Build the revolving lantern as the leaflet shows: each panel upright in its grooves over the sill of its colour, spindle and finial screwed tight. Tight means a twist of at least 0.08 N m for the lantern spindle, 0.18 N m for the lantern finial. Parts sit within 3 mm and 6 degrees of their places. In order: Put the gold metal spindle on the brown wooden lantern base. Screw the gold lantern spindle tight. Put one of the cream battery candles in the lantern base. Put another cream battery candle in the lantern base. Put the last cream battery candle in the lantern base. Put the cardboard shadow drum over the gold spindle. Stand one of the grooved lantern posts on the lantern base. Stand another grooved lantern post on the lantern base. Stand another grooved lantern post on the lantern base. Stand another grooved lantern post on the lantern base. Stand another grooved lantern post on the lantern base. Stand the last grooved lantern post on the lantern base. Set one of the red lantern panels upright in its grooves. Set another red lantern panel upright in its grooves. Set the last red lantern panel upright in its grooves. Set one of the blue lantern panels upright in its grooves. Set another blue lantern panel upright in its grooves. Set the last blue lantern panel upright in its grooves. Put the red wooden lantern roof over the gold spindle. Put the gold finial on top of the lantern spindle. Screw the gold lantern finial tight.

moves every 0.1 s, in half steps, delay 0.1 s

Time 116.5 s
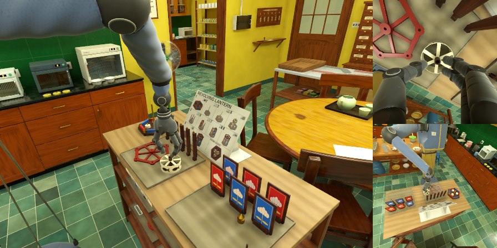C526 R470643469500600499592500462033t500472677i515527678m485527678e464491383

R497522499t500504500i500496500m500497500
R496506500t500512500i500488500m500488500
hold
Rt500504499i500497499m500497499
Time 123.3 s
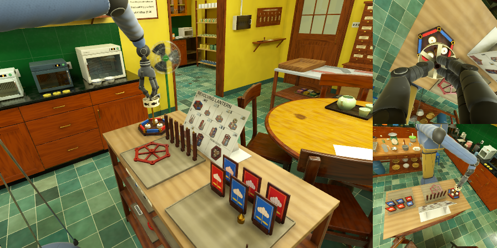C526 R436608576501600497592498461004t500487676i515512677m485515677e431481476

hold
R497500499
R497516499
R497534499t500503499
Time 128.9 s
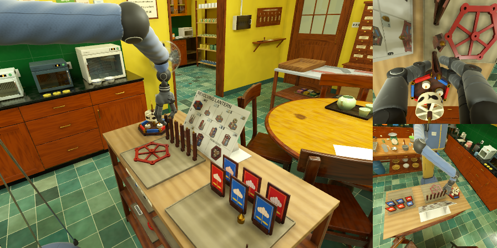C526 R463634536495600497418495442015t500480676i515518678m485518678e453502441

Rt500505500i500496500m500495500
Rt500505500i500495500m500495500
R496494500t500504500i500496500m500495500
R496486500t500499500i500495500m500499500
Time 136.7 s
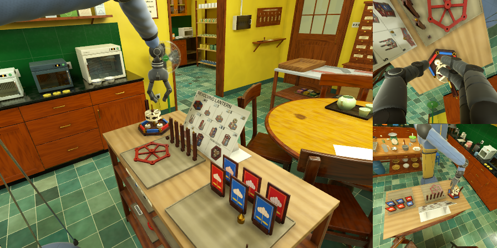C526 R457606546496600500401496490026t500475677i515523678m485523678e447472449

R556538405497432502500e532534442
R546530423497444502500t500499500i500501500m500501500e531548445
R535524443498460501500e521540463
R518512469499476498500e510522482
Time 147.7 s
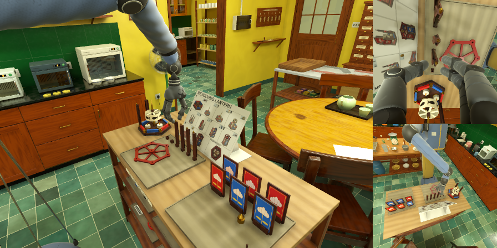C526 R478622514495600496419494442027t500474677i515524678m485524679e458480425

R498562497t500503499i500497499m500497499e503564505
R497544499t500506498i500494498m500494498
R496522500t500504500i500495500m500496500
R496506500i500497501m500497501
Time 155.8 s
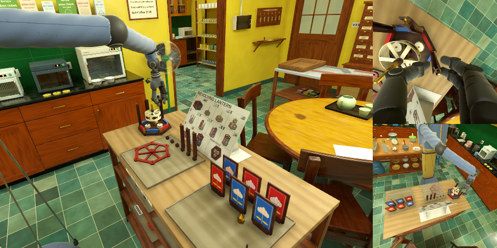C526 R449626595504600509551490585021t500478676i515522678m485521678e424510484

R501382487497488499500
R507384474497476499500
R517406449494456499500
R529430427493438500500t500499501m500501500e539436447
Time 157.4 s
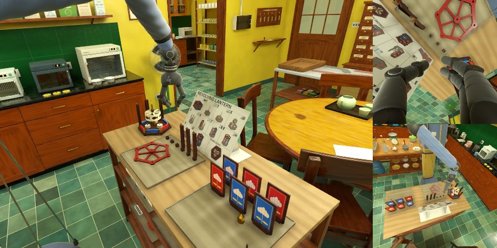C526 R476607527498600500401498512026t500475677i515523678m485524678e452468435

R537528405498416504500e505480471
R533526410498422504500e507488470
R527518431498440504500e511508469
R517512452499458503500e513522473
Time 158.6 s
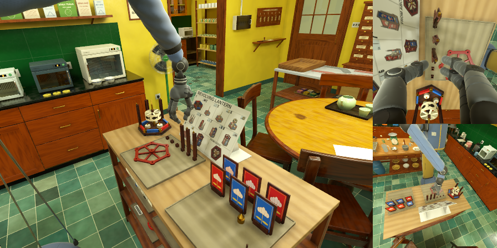C526 R486616503495600497419494442027t500474677i515524678m485524678e456464422

R497560499t500504499i500497499m500497499e518586491
R498568501t500504500i500496500m500497500e517598489
R496562500t500504499i500497499m500497499e514594491
R494544499t500503500i500498500m500497500e509572492
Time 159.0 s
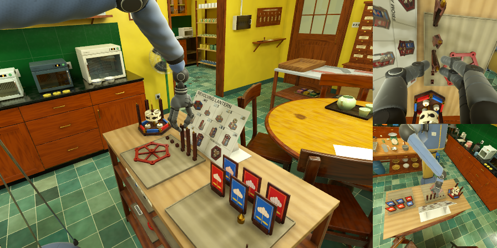C526 R486629503495600496419494442022t500477677i515522678m485522678e459479420

R494524499t500505500i500495500m500495500e506550491
Ri500496500e502536496
Rt500505500i500496500m500496500
Rt500505500i500496500m500495500
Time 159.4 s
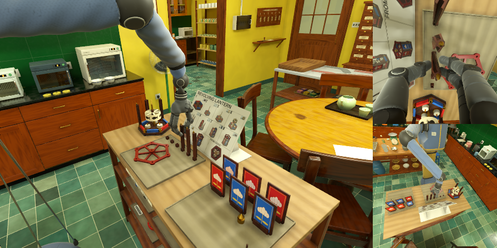C526 R486634503495600497419494442012t500482677i515517678m485517678e461490417

Rt500505500i500496500m500495500
Rt500505500i500496500m500495500
R497498499t500499500i500495500m500499500
R497496499t500507497i500495498m500495498
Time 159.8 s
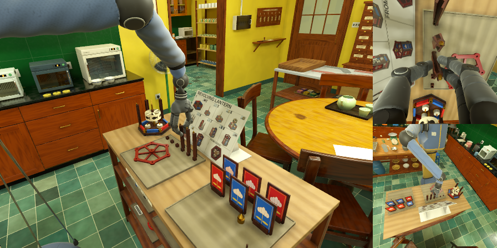C526 R486634503495600497419494442005t500486677i515514678m485514679e461490417

R497488499t500515493i500490496m500489495e500510500
R497476499t500522489i500486493m500484493e501508494
R497468499
R497468502t500520490i500485493m500484493
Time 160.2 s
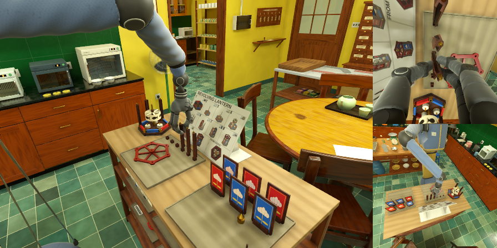C526 R486631503495600497418494442002t500488676i515513678m485512678e461490415

R496480500
hold
Ri500486494
hold
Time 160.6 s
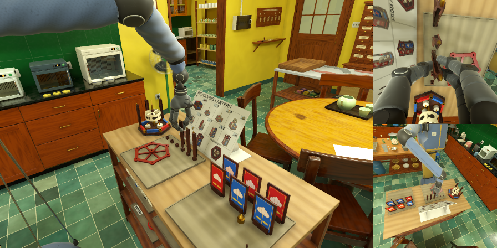C526 R486628503495600497419494442002t500488676i515512677m485512678e461488414

hold
hold
R496496500
R497494502
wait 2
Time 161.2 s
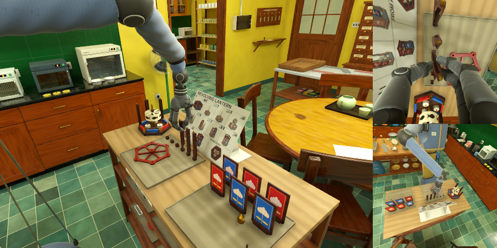C526 R486628503495600497419494442002t500488676i515512677m485512678e461488415

hold
R492478505500498500500
R483460511500496500500
R463450531500492500500
R441452549500490500500
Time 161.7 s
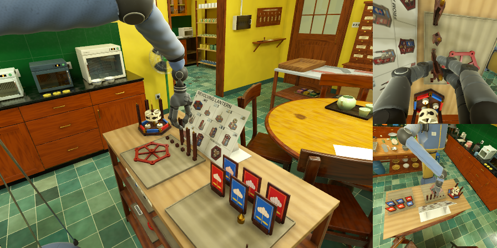C526 R485624504495600497419494441002t500488676i515512677m485512678e461486414

R422464568498486501500
R412476577498484501500e479488572
R407486581498482501500
R407488581498482501500
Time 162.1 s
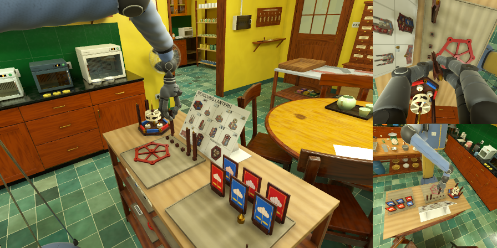C526 R470617517495600496426494434002t500488676i515512677m485512678e458481424

R406492579498482501500
R406492579501482502500
R407492578501482502500e466502581
R408492579501484502500
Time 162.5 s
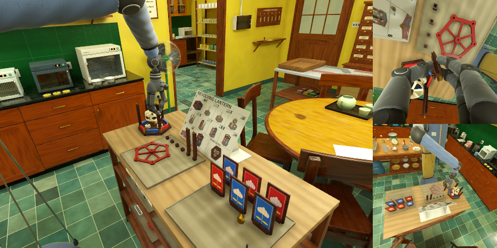C526 R451616534495600495435493424002t500488676i515512677m485512678e452481441

R408498579500484500500
R413512572498484501500
R432528557501486502500
R454542539501492502500
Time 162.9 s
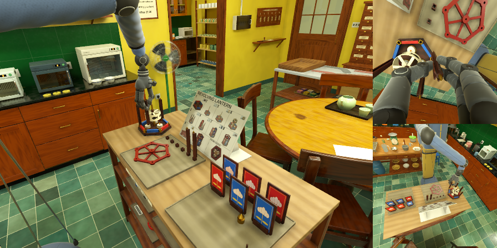C526 R432616550495600493445492417002t500488676i515512677m485512678e444482458

R475544516500496500500
R492536505
R497520499
hold
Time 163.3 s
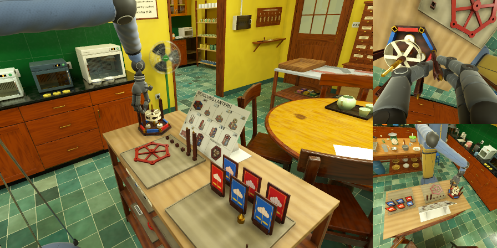C526 R426625556495600493449492415002t500488676i515512677m485512678e440488465

hold
R496496500
hold
hold
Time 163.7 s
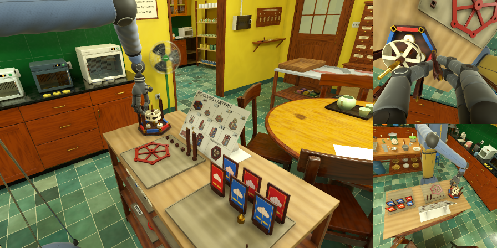C526 R426626556495600493449492415002t500488676i515512677m485512678e440489465

R498498501498500501500
R498500501
R497502502
R497506499
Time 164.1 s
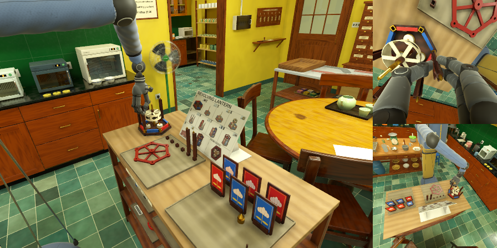C526 R426626556495600493449491415002t500488676i515512677m485512678e440489465

R497510499
R497514499
R496516500
R496516500e490514511
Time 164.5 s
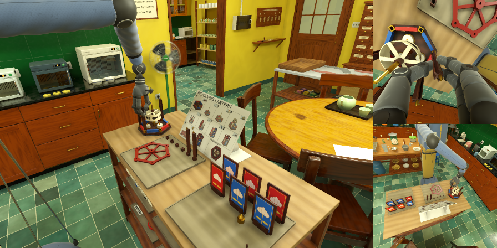C526 R426629556495600493449491415002t500488676i515512677m485512678e439491466

R496512500e492508510
hold
R496502498
hold
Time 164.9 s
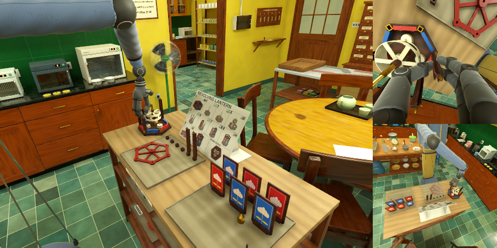C526 R426632556495600493449491415001t500488676i515512677m485512678e439492467

hold
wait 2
Rt500510496i500492497m500491497
Rt500499500i500499500m500499500
Rt500499500i500501500m500501500
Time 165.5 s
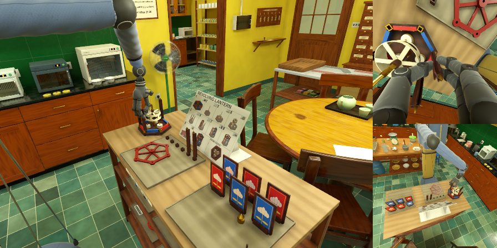C526 R426632556495600493449491415002t500488676i515513677m485513678e439492467

Rt500498500i500503500m500503500
Rt500497500i500504500m500504500
Rt500493500i500507500m500507500
Rt500492500i500507500m500506500
Ri500504500
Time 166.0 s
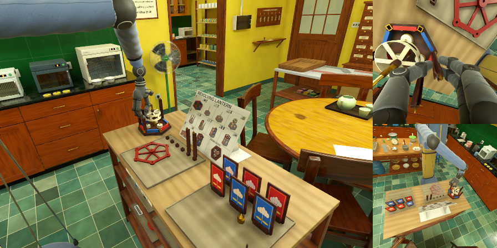C526 R426632556495600493449491415011t500483676i515517678m485517678e439492467

hold
hold
R498486501
R498464501
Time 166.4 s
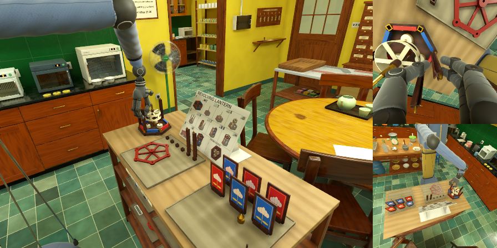C526 R426632556495600493449491415021t500477676i515521678m485521678e439492467

R497436499
R497410499
R502404496499508498500
R510418489499520498500
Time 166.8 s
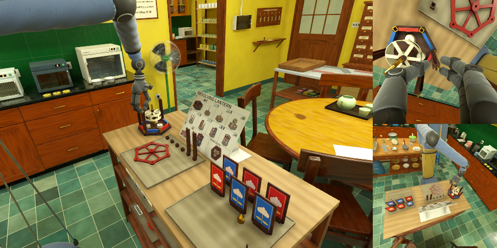C526 R426620556495600493449491415021t500477676i515521678m485521678e440485464

R523444473498542497500t500499500i500501500m500501500
R543464459498566494500
R552482448498580494500i500502500m500502500e535512443
R555494444498586494500m500501500
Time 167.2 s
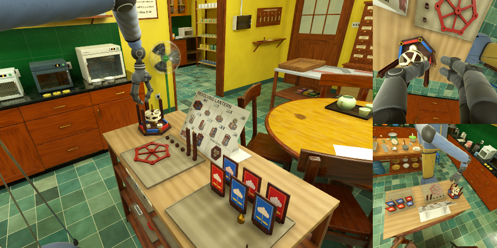C526 R431607550496600494425493434023t500476676i515522678m485522678e445479455

R553500445500586493500t500499500m500501500e528506444
R552504443500588493500e523500450
R553504445500588493500t500499500i500501500m500501500e523510447
R553506445500586493500
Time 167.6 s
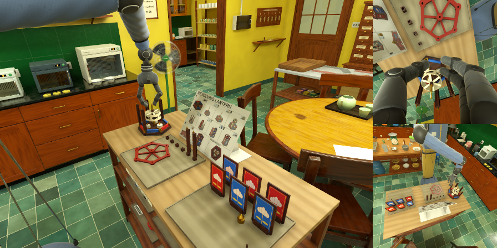C526 R444607539497600496400497492025t500476676i515523678m485523678e452480442

R555508444501586494500t500499500i500501500m500501500e523514443
R555508444501588494500m500501500e520504445
R553506445501588494500t500498500i500501500m500501500e518510443
R553508445503588493500m500501500e520526438
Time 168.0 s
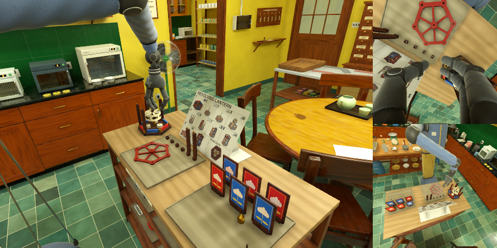C526 R456609527499600497416500554026t500475676i515524678m485524678e457482428

R555506444504586495500i500502500m500502500e519532436
R552506443504586495500i500501500m500501500
R553508442502586496500t500499500i500501500m500501500
R553508445503586498500i500501500m500501500e511518446
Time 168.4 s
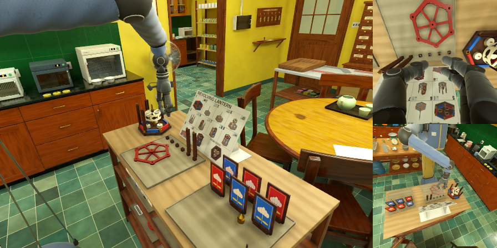C526 R468611515501600500465501594029t500473676i515525678m485525678e461487414

R554508447505588497500t500499500e508502450
R554504447505588497500i500501500m500501500e507506451
R552506443505586497500t500499500i500501500m500501500e507522444
R552508443506586498500e506532439
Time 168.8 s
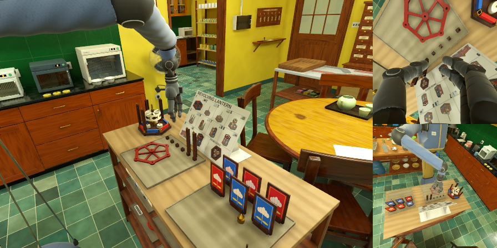C526 R481613503502600501529498596031t500472676i515526678m485526678e463488402

R549504450506578498500e505528447
R536504460504562500500e503522463
R522502474503540498500
R510498489501518497500
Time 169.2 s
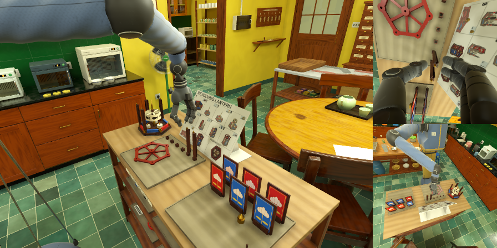C526 R491615493503600503576495565033t500472676i515527678m485527678e464494391

hold
R495496503500500500500
hold
R498508501500502500500
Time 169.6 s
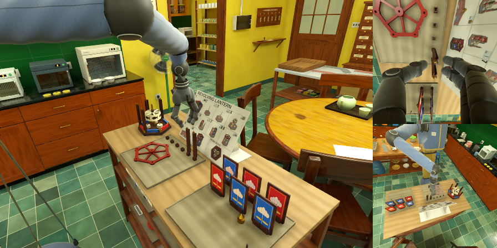C526 R493615491504600503581494558033t500472676i515527678m485527678e464494389

R498528501499504498500
R498550501499506498500t500501500i500499500m500498500
R497566502t500504499i500497499m500496499
R497564502t500501500i500499500m500498500
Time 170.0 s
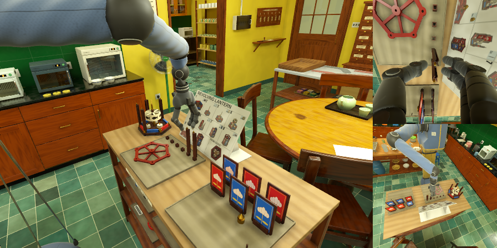C526 R493622491505600503583495556032t500472676i515527678m485527678e464498391

R497552499t500504499i500496499m500496499e498530511
R497532499t500503500i500496500m500495500
R496514498
Rt500503501i500497501m500496501
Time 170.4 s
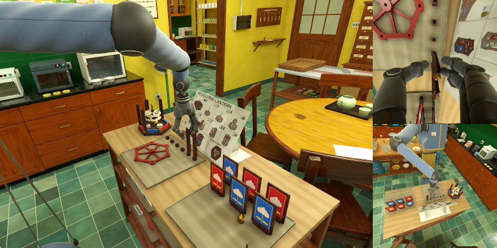C526 R493633492505600503583495556026t500475676i515524677m485523678e464504393

Rt500503501i500497501m500496500
Rt500504501i500496501m500495500
R497498502t500505500i500495500m500494500
Rt500505500i500494500m500495500
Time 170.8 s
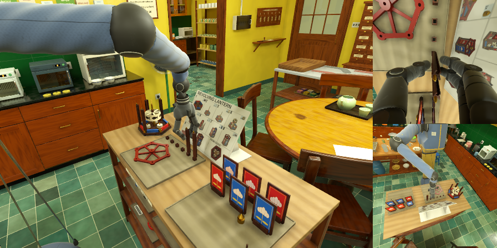C526 R493634492505600503583494556017t500479677i515520678m485517678e464504393

Rt500506500i500494500m500495500
R497490499t500502499i500498499m500498499
R497480499t500509496i500493497m500493497
R497470499t500517492i500487494m500487494
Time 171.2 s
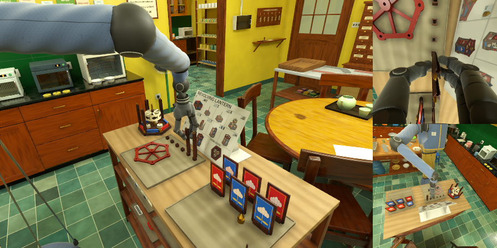C526 R493634492505600503583494556010t500482677i515516679m485514679e464504393

R497468499t500521490i500484493m500484493
R496474500i500484493
Ri500482493
hold
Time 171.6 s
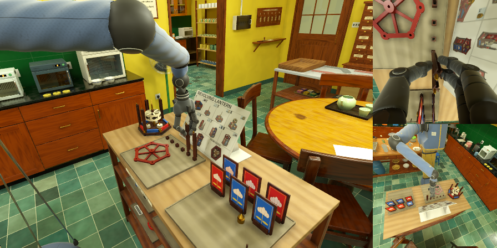C526 R493629492505600503583494556006t500485676i515516678m485511677e464502391

hold
hold
R495476508500494500500
R490454521498482501500e500476522
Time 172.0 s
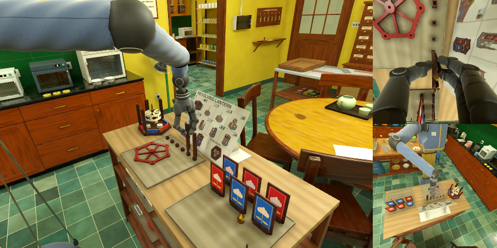C526 R493628492505600503583494556006t500485676i515515678m485511677e464502392

R479446549497458502500e496462550
R468454577496436500500
R461468596494422502500
R459476604495414503500e484474610
